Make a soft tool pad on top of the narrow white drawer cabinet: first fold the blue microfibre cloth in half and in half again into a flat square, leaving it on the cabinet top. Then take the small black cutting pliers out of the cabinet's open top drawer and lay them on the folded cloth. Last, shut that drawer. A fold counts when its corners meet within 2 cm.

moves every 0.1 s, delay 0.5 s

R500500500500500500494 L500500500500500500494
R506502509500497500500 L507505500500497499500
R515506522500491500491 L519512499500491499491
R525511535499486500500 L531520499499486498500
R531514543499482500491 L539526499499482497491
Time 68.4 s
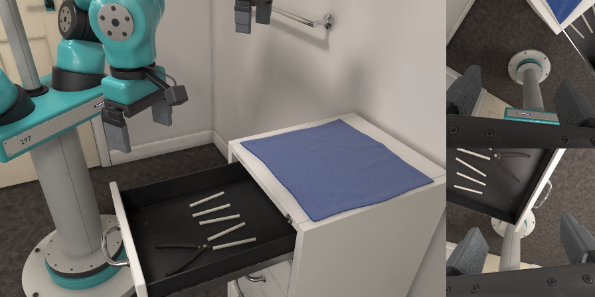C533 R466581385501600499448500415094 L519561485500600500448500415094

R534515548500481500500 L542528500499481497500
R535516550500480500491 L544529499499480496491
R535515550499480500500 L543528500499480496500
R536515550499480500491 L544529499499480496491
R535515549500480500500 L544529499498480496500
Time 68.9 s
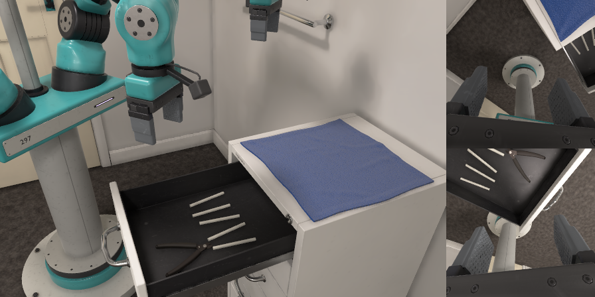C533 R474584396501600499462499408075 L529568484502600500462501408076

R534516549500480500492 L543529499498480496491
R535517549500479500500 L544529500499478496500
R535518548499477500494 L543530499499476496494
R532521542499479500500 L539533498499479496500
R528525536500485500500 L534536499499485497500
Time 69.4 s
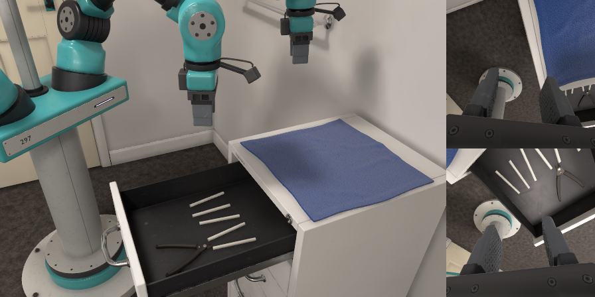C533 R492592424501600498499498400053 L552583484509600500498500400054

R522533525500492500500 L528540498500492498500
R516540513 L520544497500497499500
R510539503 L512541496
R507533500 L507535497
R504522499 L504523499
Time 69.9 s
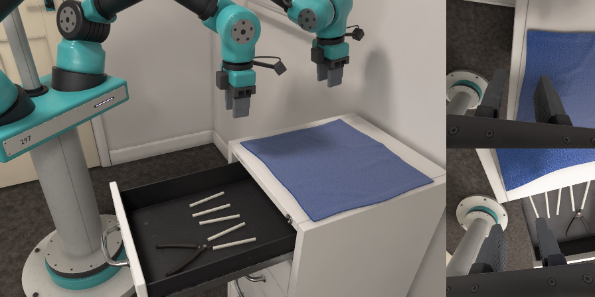C533 R510602449501600497537496407039 L574600485514599503537497407039

R501509499
R500501500
hold
L500500500
R499502499500499500500 L499503499
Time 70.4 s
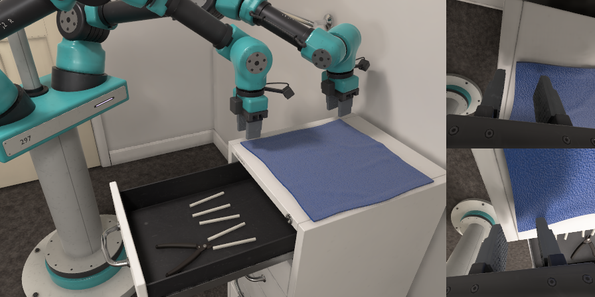C533 R517622454501600496541496409039 L583621483515599503541497409039

R498505498 L497508497500500499500
R498507498 L497509497
R498506499 L498507498
R499505499 L499504499
R500504499 L499503499
R500503500 L500502500
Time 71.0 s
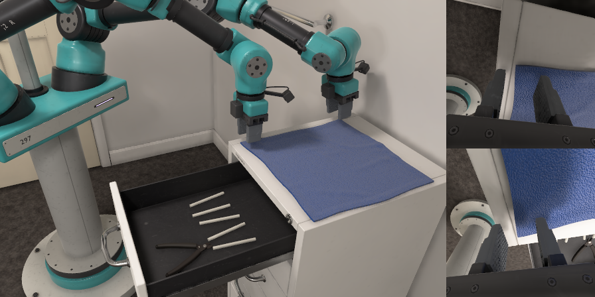C533 R517623454501600497542496409039 L583623483516599503541497409039

R500503500 L501503500
R500503500 L501503500
R500503500501500500490 L500504500500500500490
R499503500
R499502499500500500483 L499501500500500500481
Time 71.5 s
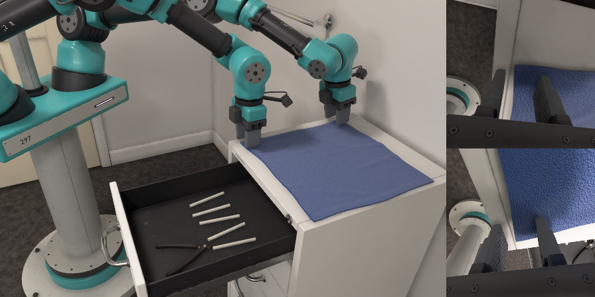C533 R516626453501600497542496409039 L582626482516599503541496409039

R498502500 L499500499
R498503500500500500490 L499500499500500500490
R498503499 L499502499
R497503499501500500494 L499503500500500500494
R497503500501500501494 L499504500500500500494
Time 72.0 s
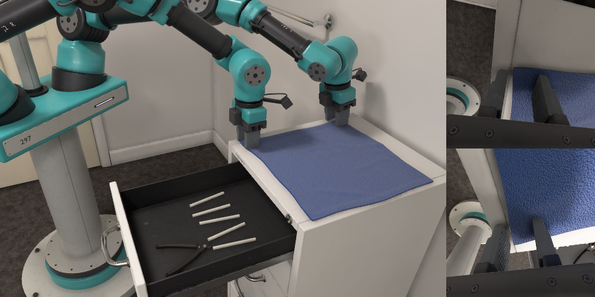C533 R516627453502600497542497409029 L582627482516599503541496409030

R497504500500500501500 L498504500
L498504499
R497503499 L498504499
R497503499500500501490 L498504499500500501490
hold
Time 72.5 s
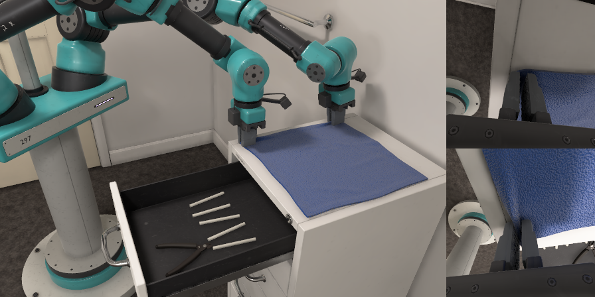C533 R516627453502600497542496409005 L581627482516599503541496409005

hold
R497493505 L496493506
R494481512499501500500 L493482513499500500500
R492471518498501499500 L491472519497500499500
R490467521497501499500 L490467522496500499500
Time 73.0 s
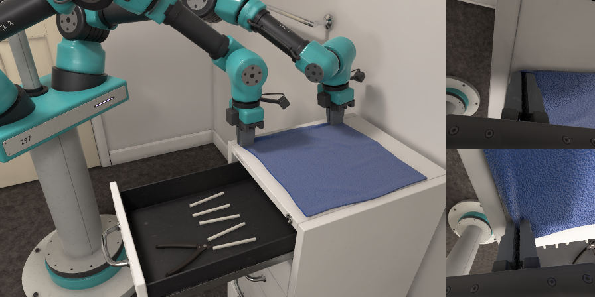C533 R515627453502600497542496409004 L581627481516599503541496409004

R491464519497501499500 L491462520497500499500
R493460517497500499500 L492460517497500499500
R495458512497500499500 L494458513
R496457510 L496457511498500499500
R497458509498500500500 L496459509498500499500
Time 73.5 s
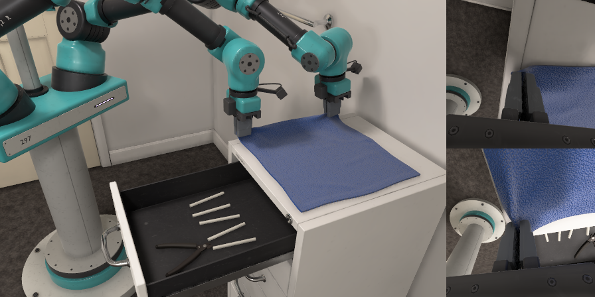C533 R512618458503600495541494409004 L577619487517599500541493409004

R498463507498500500500 L497463507497500499500
R505480496500500500500 L505479495496497495500
R514501482502500501500 L513499482495492491500
R519515473504500502500 L518513473495490488500
R520520471504500501500 L520519470494489487500
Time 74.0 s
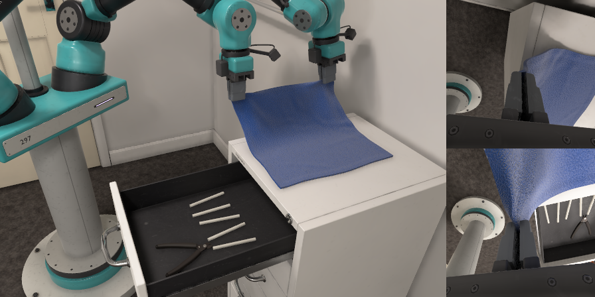C533 R509598465504599490540489409004 L574599495519598496541489409004

R518526468504501501500 L518525469493493489500
R517529468504500501500 L516529469492497492500
R515532468503500501500 L514532469492499494500
R514533469503500501500 L513533470493499495500
R511529474503500501500 L510529475494500496500
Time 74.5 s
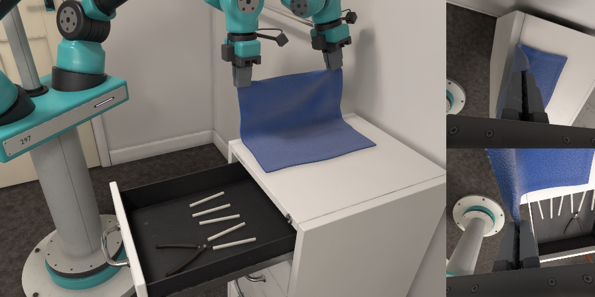C533 R513591461503600492541491409004 L578591490531595492547477415004

R508523479 L508524481495500497500
R505512489501500500500 L505513490497500498500
R502504496
R500500500
hold
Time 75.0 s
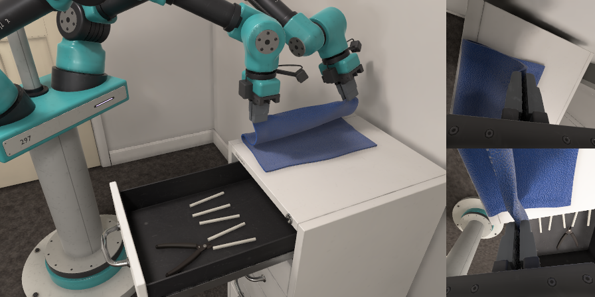C533 R523608442500600499541499409004 L587609472546587482549459423004

hold
hold
hold
R503507494500501500500 L503506492498501499500
R505514488 L507512485
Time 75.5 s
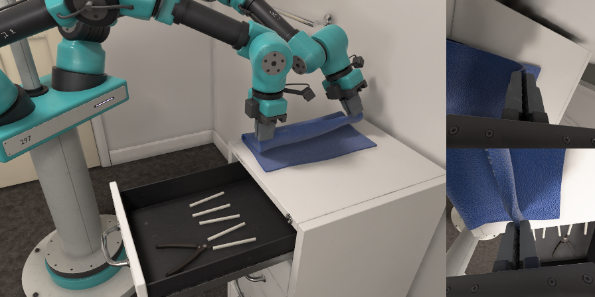C533 R525613438500600500541501409004 L589613468547586479548455424004

R506519484500501500500 L508516481498501499500
R507518484500502500500 L509514481497501498500
R507518485 L508515482497501498500
R506515487500501500518 L507513485498501498519
R503509492 L505507491498501499500
L502502497
hold
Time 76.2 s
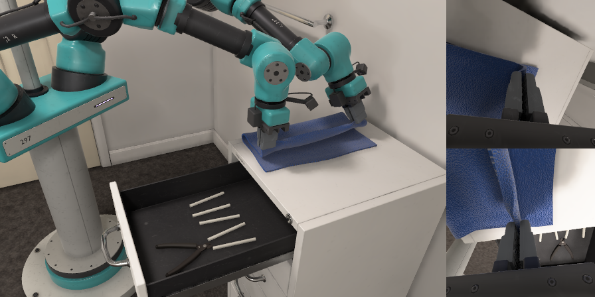C533 R527618433500600500540500408004 L591617463548585477546453425004

R500499499499500500506 L500500500499500499506
R502497495498500499500 L502495497495500497500
R504495491498500499500 L504491494491500494500
R505496489498500499500 L505491490492500495500
R505498489 L505495487495500498500
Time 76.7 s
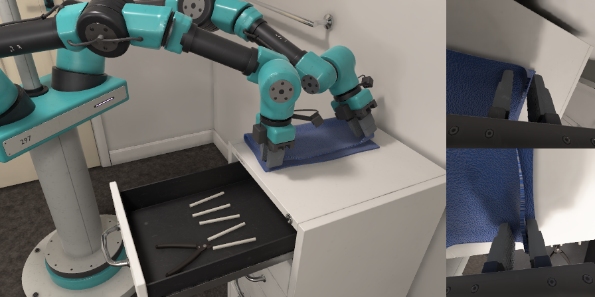C533 R529624428500600500538500408022 L594622457549583473544450426023

R504501489 L505500485498500499500
R503503490500500500503 L506502488
R502507494 L503507492
R501510498 L501509497
R500507500 L500507500
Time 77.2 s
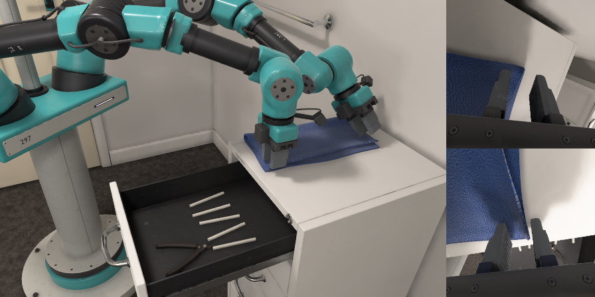C533 R531623425501600497538497408028 L596620454554576465540440431029

R500502500
hold
hold
hold
hold
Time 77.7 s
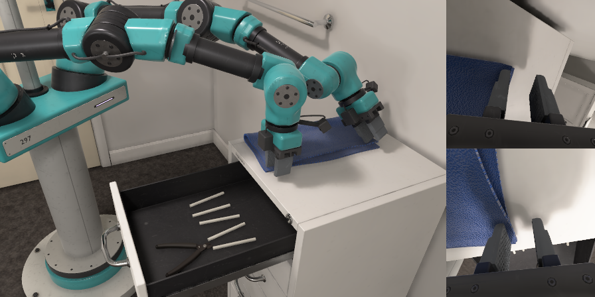C533 R532625421501600497538497408031 L598622449555575464540438432029

R499490501499500500503 L500489502499500500505
R497480501499500500517 L498480503500502500510
R490476496 L492480502504508500500
R482480489500499500522 L486488499509514500504
R476479484 L480490497511518500500
R472482482501499500512 L476493496512520500500
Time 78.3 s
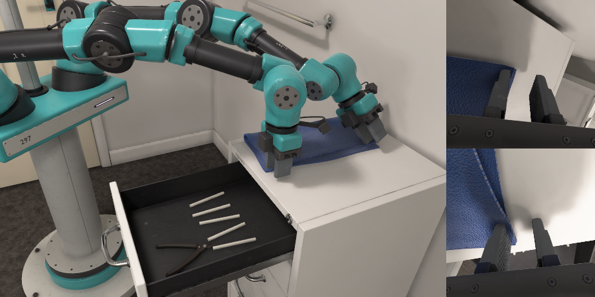C533 R532625421501600497538497408031 L598622449555575464540438432029

R470488481 L472495496512521500500
R468493479501499501500 L466498495514523500500
R463498476 L457499494516527500500
R459502473501499500500 L450500493518530500500
R456505472501499500500 L448500493518531500500
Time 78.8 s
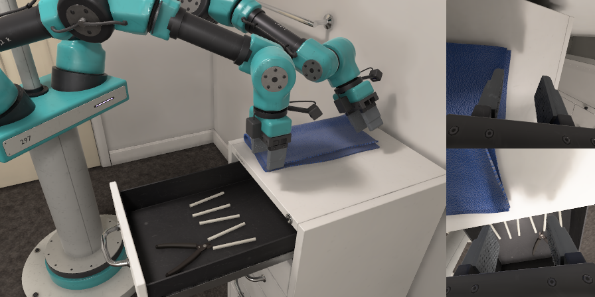C533 R524614416502600496539496408067 L591614449547580462523448418043

R454506471500498501500 L444501492518531500500
R455505471500498501500 L444501493518531500500
R455505471501499500500 L445501494519531500500
R458505473501499500500 L449502494519531500500
R463505476 L454503494518530500500
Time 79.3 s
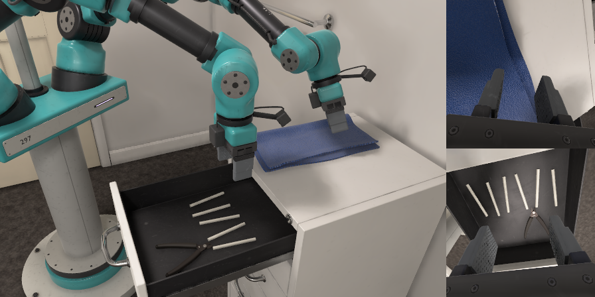C533 R504612403501600498541498409069 L569613446530590468478474406043

R469504481500499501500 L459508495516526500500
R476502484 L464513496513521500500
R484501490 L471518497512519500500
R492500495 L478520497510517500500
R497500497 L488514499506510501500
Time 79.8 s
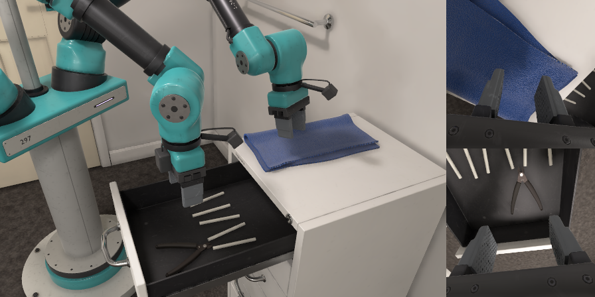C533 R481615387501600499543499410069 L540614442516598488428503431043

R499500499 L497504500502503500500
hold
R501500500501499500500 L500500500500500500500
hold
R500500500500500500500
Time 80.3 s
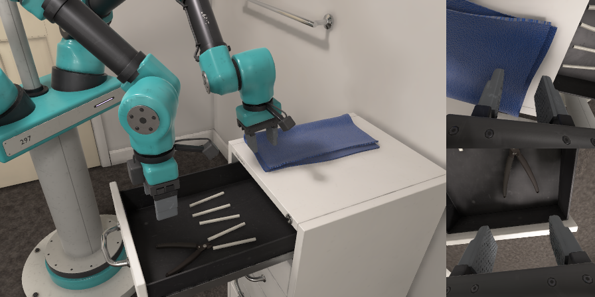C533 R471616381500600499544499410069 L524622439515599504408515464043

hold
hold
L500501499
L499507499
L499512500
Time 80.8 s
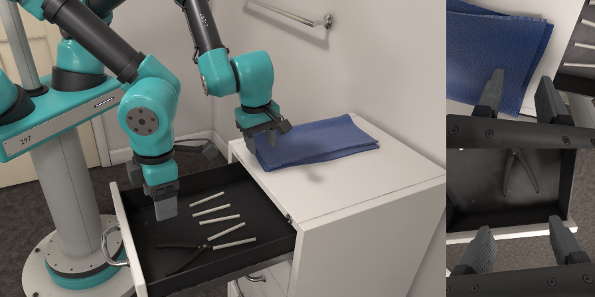C533 R471616381500600500545500411069 L524622440515599505408516465043

L499513500
L499509500
L500506500
L501504500
L501503500
L501503501
